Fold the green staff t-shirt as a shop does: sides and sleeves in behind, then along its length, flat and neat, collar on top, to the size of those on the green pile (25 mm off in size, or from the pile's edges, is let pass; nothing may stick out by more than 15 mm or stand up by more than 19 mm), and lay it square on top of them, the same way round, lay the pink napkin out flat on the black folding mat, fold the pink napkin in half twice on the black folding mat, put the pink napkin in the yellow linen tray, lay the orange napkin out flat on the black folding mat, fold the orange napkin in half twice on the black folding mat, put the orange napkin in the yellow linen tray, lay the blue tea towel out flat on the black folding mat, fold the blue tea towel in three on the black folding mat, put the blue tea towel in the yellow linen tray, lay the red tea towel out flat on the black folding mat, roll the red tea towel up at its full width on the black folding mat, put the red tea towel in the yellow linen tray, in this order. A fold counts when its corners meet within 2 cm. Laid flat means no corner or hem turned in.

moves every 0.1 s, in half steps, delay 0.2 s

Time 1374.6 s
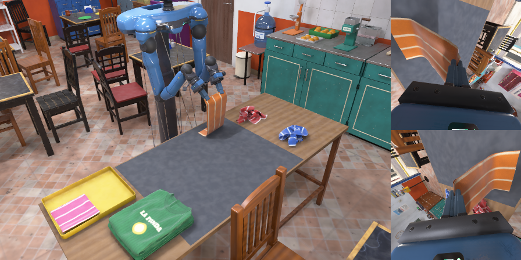C534 R513720667555574462452566557002e431735716 L536720687529574439548434442002e504735777

R522536476512500512500 L522540476512498510500
R524546470512500510500 L526546470512500510500
R525550468512500510500 L528548470512500510500
R527550466512500510500 L527548468512498510500
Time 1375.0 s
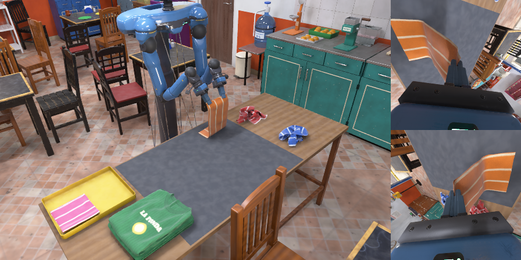C534 R516727663549581469447557563002e436734712 L540728683524581446553443437002e507733772

R529548468512498510500 L525546468512500510500
R526546470512500512500 L527544468514500512500
R526544470514500512500 L527542468514500514500
R529544468516500512500 L529542468516500514500
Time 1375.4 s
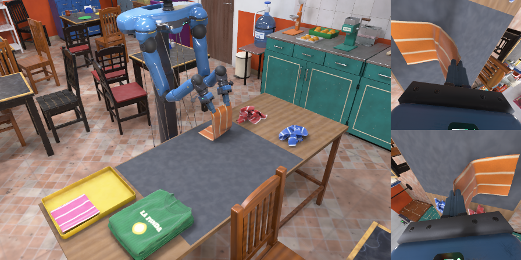C534 R522739656543588477442546568002e441732707 L546739676517587454557454432002e511731766

R529542468516500514500 L529544466516500512500
R527542468516500514500 L529544466516500512500
R527542466516500512500 L529544468514500514500
R529544464514500512500 L531544468514500512500
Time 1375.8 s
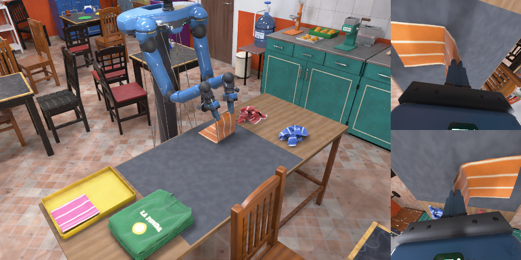C534 R529749649533594488438531572002e449727700 L552749668507594466561469427002e517727756

R531544464514500512500 L531542468514500512500
R526540470514500512500 L526538472514500512500
R518534480510500510500 L516532482512500510500
R504524496502500502500 L502522496502498500500
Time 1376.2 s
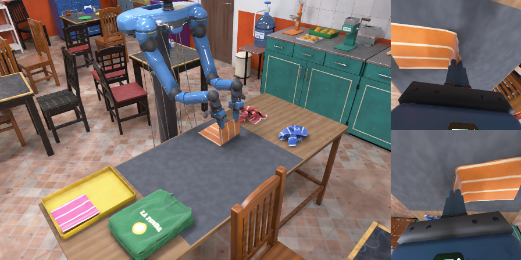C534 R535759641524597499436516575002e459720691 L558759661497597477564484425002e524720746

R490512514492500494500 L490512514492498492500
R473504532488500490500 L476504530488500490500
R465500541488500488500 L465500539488500490500
R465502541488500490500 L463504541488500490500
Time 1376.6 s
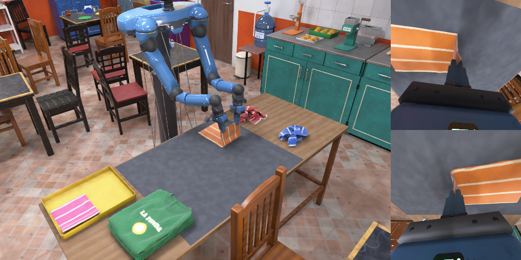C534 R535764641523597499436516575002e460719689 L559763661498597476564483425002e525718744

R467506539488500490500 L465510539488500490500
R469510538488500490500 L469512536488500490500
R467510535486500488500 L469512536486500488500
R467510535484500486500 L467510535484500486500
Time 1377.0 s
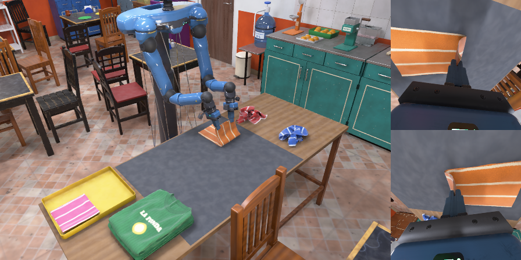C534 R527764650532594490438529573002e448728701 L551765670506594467562471427002e516728758

R467510539484500486500 L465508537482500486500
R467508537484500486500 L467508537484502486500
R469508536484500486500 L469512536484500486500
R469514536484500486500 L471514534484500488500
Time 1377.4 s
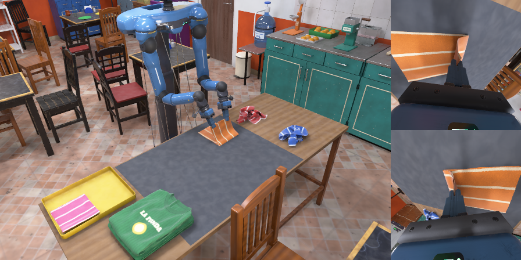C534 R520767658541589479441543569002e434734712 L544767678515589456558456432002e508734774

R469518536486500488500 L471516534486500488500
R469520536486500488500 L469520536486500488500
R471520534486500488500 L471520534486500488500
R478514526486500488500 L478516526486500488500
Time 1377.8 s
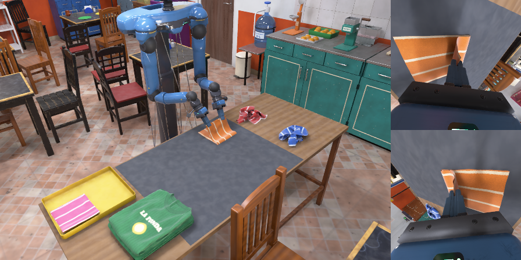C534 R514770666549581469446556563002e418736723 L537770686524581447554443437002e501736791

R486508516486500490500 L486510518486500490500
R494504506492500494500 L494504508492500494500
hold
hold
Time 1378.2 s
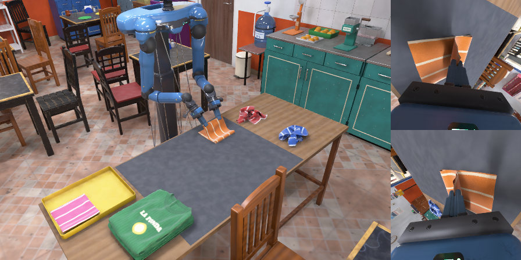C534 R509773671555574461451566557002e406735729 L533773692530573439549433443002e498735804

hold
hold
hold
R498504502496500496500 L496504504496500496500
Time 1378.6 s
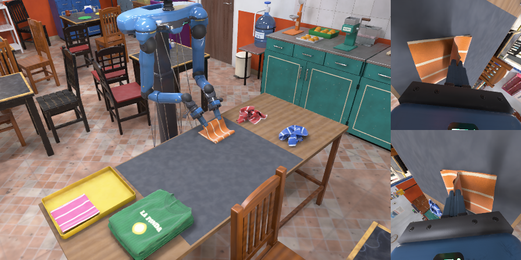C534 R509773671556573461452567557002e405735729 L533773691530573439548433444002e497735805

R494510506492500492500 L492510508492500494500
R490516512490500492500 L486516514490500492500
R486520516490500492500 L482520516488502492500
R486524516490500492500 L480524520490502492500
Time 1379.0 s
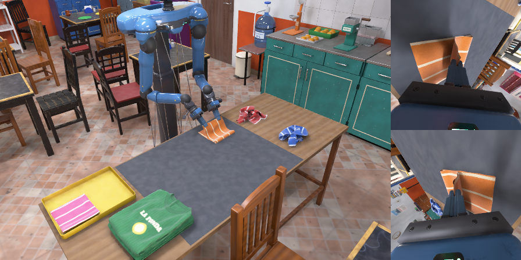C534 R509774672558570458454570554002e403734730 L532775692532570436546430446002e497735808

R486524516490500492500 L482522520492500492500
R486522516492500492500 L484520518492500494500
R488518514494500494500 L488520516494500496500
R488518514496500496500 L488518514494500496500
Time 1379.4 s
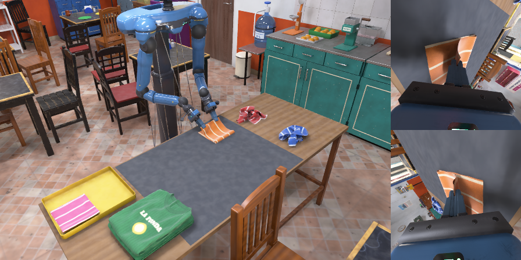C534 R506779676562563453458577549002e396733731 L528780697536563431541423451002e498733815

R490518514496500496500 L488518512494500496500
R492520512496500496500 L490518510496500496500
R494518508496500496500 L494518508496500496500
R496510504 L496510506
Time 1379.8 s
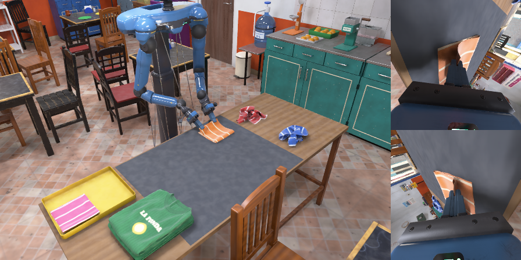C534 R503784679564559451461580546002e391732731 L525784699538559429539420455002e499732819

hold
L500500500
hold
hold
hold
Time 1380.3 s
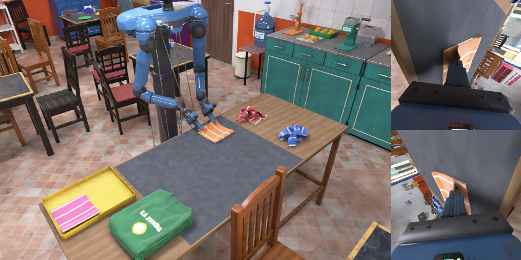C534 R502786679565558451462581545002e390731731 L524786700539557428538419456002e500732820

hold
R500500498 L502500500
hold
R500502500500500500515 L500500500500500500515
R500500500500500500507 L500500500500500500507
L500498500
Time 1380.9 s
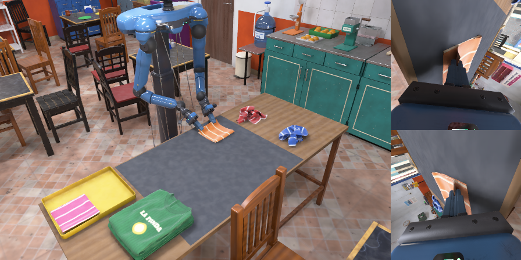C534 R502786679565558451462581545002e390731731 L525786700539557428538419456002e499732820

hold
R500500500
hold
R500500500500500500509 L500500500500500500509
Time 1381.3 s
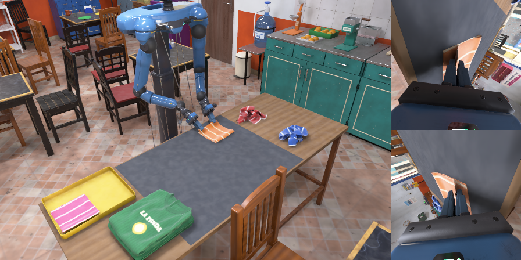C534 R502786679565558451462581545009e390731731 L525786700539558428538419456009e500732820

R502498498 L500498498
R502496496500500500515 L502496498500500500515
R502492496 L504492496
R504490496 L504492496
L504492496
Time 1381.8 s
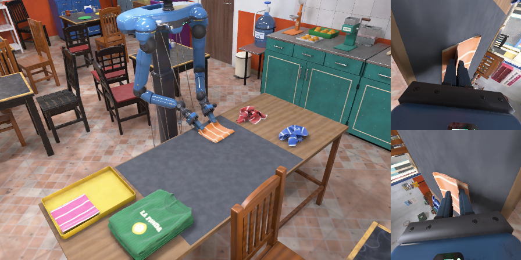C534 R503785679565558451462581545024e391731731 L525785700539558428538419456014e499732820

R502496498
L502496498
hold
R500500500
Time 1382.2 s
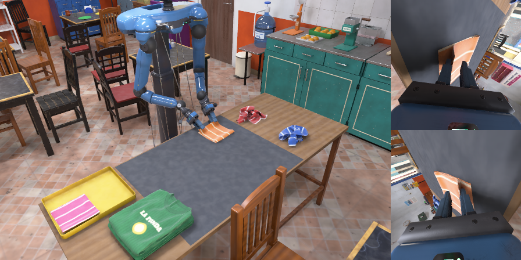C534 R503784678565558451462581545024e391731731 L526784699539558428538419456024e499732819

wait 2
R498498504 L496500504
R494498508 L492500508
R490498514 L488498514
R486498518 L486498518
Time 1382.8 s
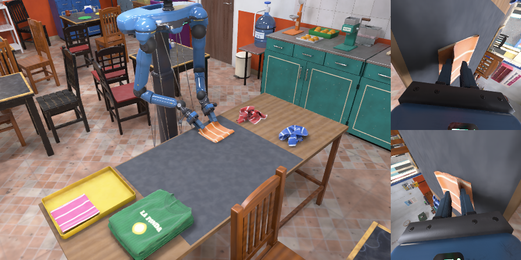C534 R503784678565558451462581545024e391731731 L525784700539558428538419456024e499732820

R484498520 L482498518
R484496520 L482498520
R482494520 L482496522
R480492522 L482490520
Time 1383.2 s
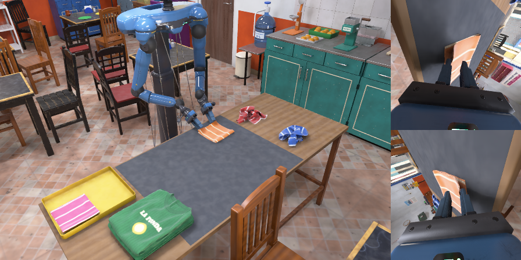C534 R500783682565558451462581545024e387730731 L522783703539558428538419456024e501731823

R482490518 L484490518
R486492514 L488492514
R494494508 L494496510
L498500504
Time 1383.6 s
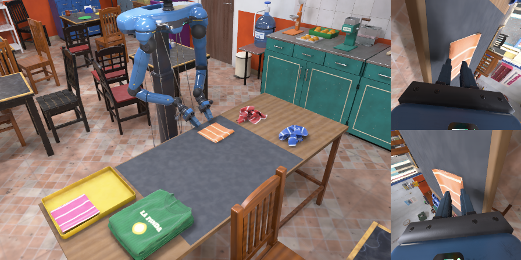C534 R496781687565558451462581545024e382728729 L518782708539557428538419456024e504729827

R500500500
hold
hold
hold
hold
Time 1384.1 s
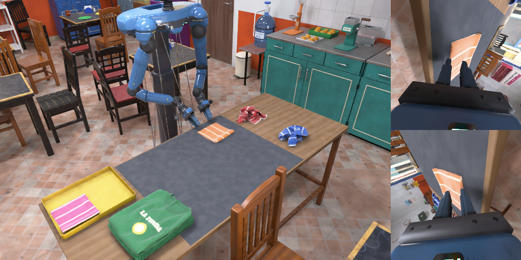C534 R495781687565558451462581545024e381728729 L518782709539558428538419456024e505729828

L498500500
hold
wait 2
R510496492506500506494 L512496488508500506493
R524492484514500514486 L524492474516500512486
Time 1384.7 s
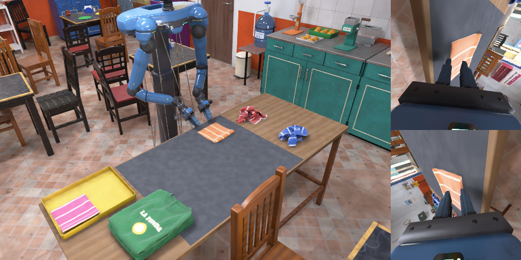C534 R495781687565558451462581545024e381728729 L517782709539558428538419456024e505729828

R536488475518500516500 L535488463518498514500
R545492467518500514484 L541490455518500516494
R547504457518500514500 L545500451516502516500
R543516453518500516495 L543512453518500514494
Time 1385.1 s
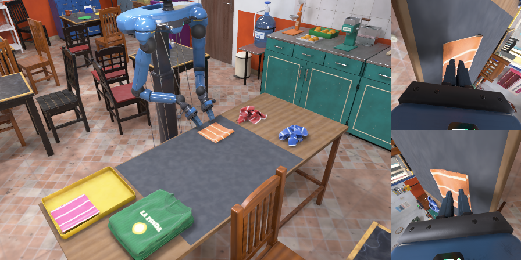C534 R501779683559568457455572553008e388731731 L523780702534568435545428448006e500731822

R537524457518500516500 L535522459518500514500
R527526468516500514500 L527526468516500512500
R514524484510500508500 L516524482510500508500
R502522496 L506520494
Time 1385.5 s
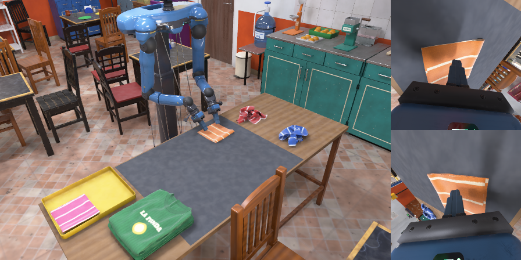C534 R510783673551580467448559562000e406735728 L532783692525579444552441439000e497735805

R498518500 L500518500
R498516502 L500516502
R500512500 L500514500
R500510498 L500510500
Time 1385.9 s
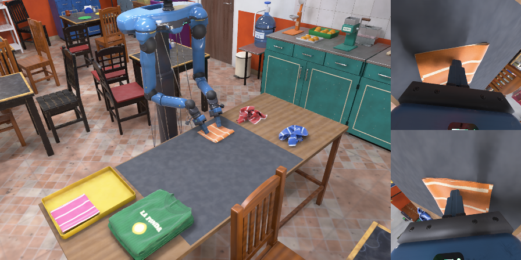C534 R511788672549582469446556563000e411736726 L533788691523581447553444437000e499736799

L500508500
R498512502 L500510502
R492512510 L494510510
R484512520 L486510520
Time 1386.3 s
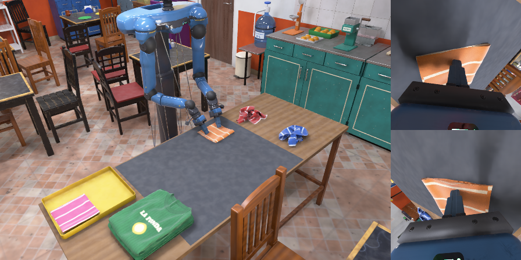C534 R511789672550581469447557563000e411736726 L533789691523581446553443437000e499736799

R473512532 L475510532
R465512539 L469510540
R465512535 L471510536
R472512528 L478510528
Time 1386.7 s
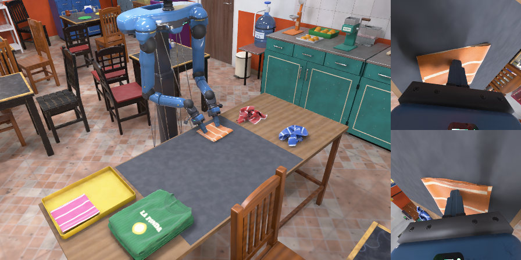C534 R508789676550581468447557563000e407735728 L530789695524581446553443438000e498735803

R484512514
L496510506
hold
R496512502
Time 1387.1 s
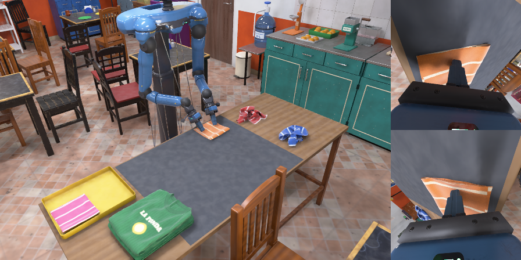C534 R504789681550581468447557562000e401734730 L526789699524581446553442438000e497734809

R494512504 L498510504
R488512512 L492510512
R480510522 L482510522
R469510534 L471510532
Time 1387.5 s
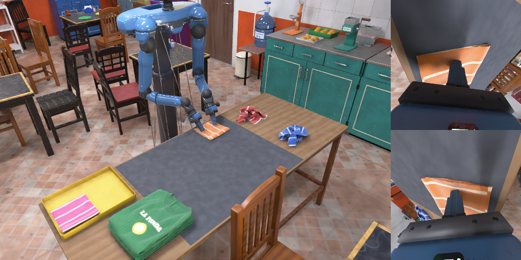C534 R503789681550581468447557563000e401734730 L526789700524581446553443438000e497734809

R463510539 L467508537
R465510535 L471506536
R474508528 L480504528
R484500516 L490498516
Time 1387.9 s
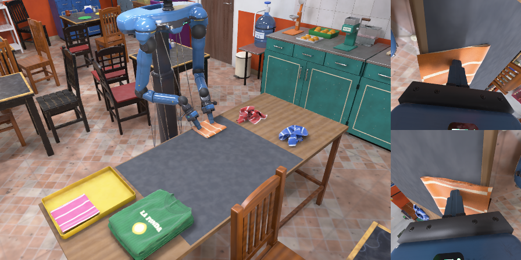C534 R498789688550581469447557563000e394732731 L520789706523581446553443437000e498733815

R492492504 L498490504
R500482500 L500480500
R504474498500500500527 L500474500500500500527
R512468490494500494500 L508470492494500494500
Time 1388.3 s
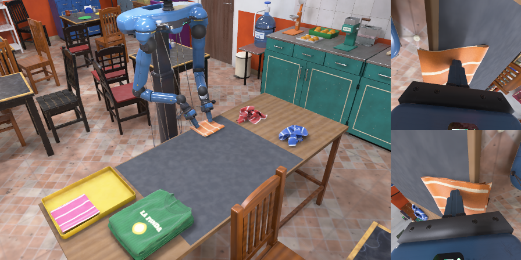C534 R495787691549581469447556563000e389731731 L518787708523581447553444437000e498732819

R522464476486500488540 L518464478486500488540
R531462464484500486540 L529462466484500486540
R537464459484500486540 L535462461484500486540
R533470461484500488540 L531470464484500488540
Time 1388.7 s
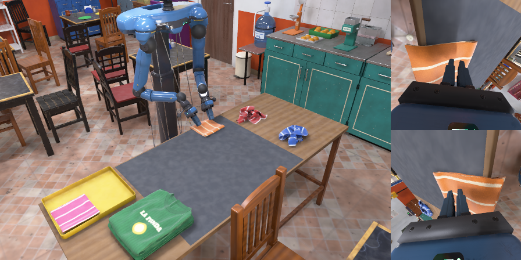C534 R498780687554576464450563559018e390731731 L521780705527576441550437441019e498732820

R524478470484500488540 L522480472484500488539
R514486484490500492526 L510488486490500492500
L502496498
hold
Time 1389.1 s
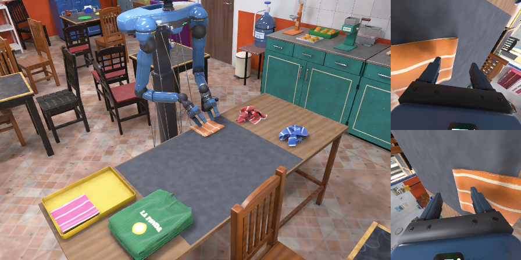C534 R505774680560567456456574552075e393732731 L527774698534567433544426448077e497733817

hold
hold
hold
R500502500
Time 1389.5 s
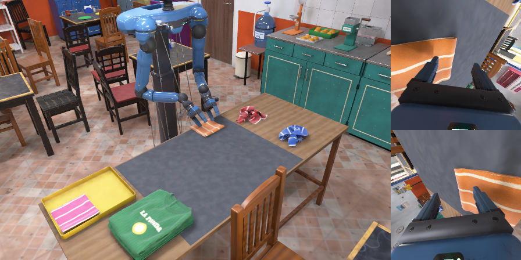C534 R505774680561566456456574551080e393732731 L527774698534566433543426449080e497733817

L502500500
hold
R500500498
hold
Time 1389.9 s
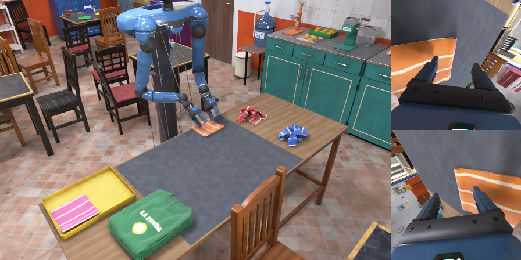C534 R505774680561566456456574551080e393732731 L527774698534566433543426449080e497733817

hold
B497500500
B487500500
B472500500
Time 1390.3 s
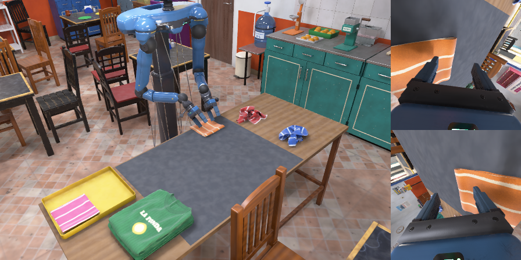C534 R505774679561566456456574551080e394732731 L527774698534566433543426449080e497733817

B459499500
R492494510498500498500 L492494510498498498500 B449499501
R492494508 B443499501
B441500500
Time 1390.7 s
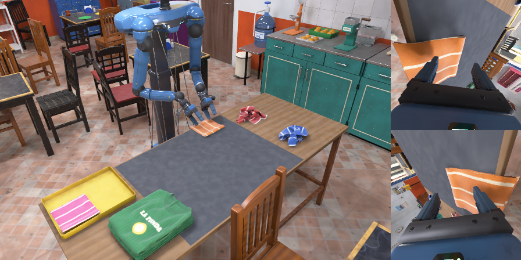C534 R497775689560566456456574551080e387732739 L519775708534566433544426449080e490733825

B444499500
B451499500
B460499500
B473500500
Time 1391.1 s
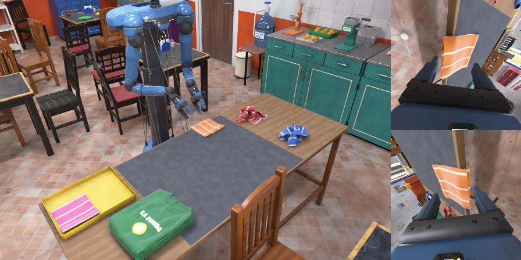C534 R479774709561566456457574551080e369732758 L501774728535565433543425450080e474733844

B487500501
hold
hold
hold
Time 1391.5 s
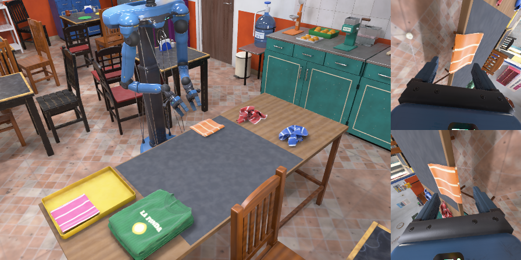C534 R472774717561565456457575550080e361732768 L494774736536565433543425450080e465733854

hold
hold
hold
hold
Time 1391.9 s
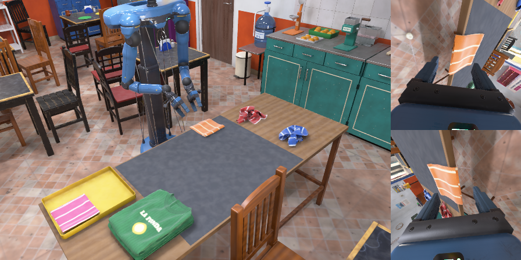C534 R473774716561566456456574551080e361732767 L495774735535566433544426450080e465733854

hold
R502502496494500496500 L504502498494500496500
R502502496488500490500 L502502498488500490500
R500506498486500488500 L502504498486500488500
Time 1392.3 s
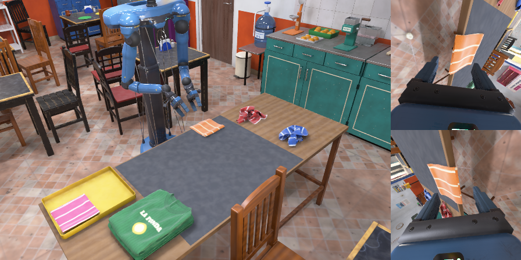C534 R473774716561565455457575550080e361732768 L495774735536565433543425450080e465733854

R500508500486500488500 L502508498486500488500
R502512498486502488500 L502514498486500488500
R506516496486502488500 L502518498486500488500
R506518496486500488500 L504520498486500488500
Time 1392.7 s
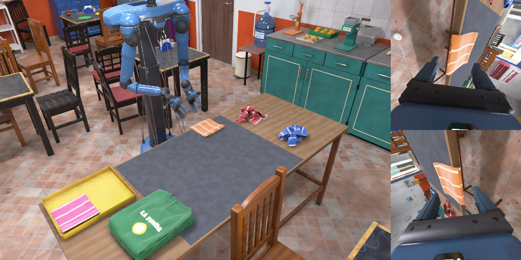C534 R473776716566555449464583542080e359731767 L496776735541554427536417458080e466732856

R502520498486500488500 L504522498488500488500
R500522498486500488500 L504522498488500488500
R502522498486500488500 L502520498486500488500
R502520496486500488500 L504522498486500490500
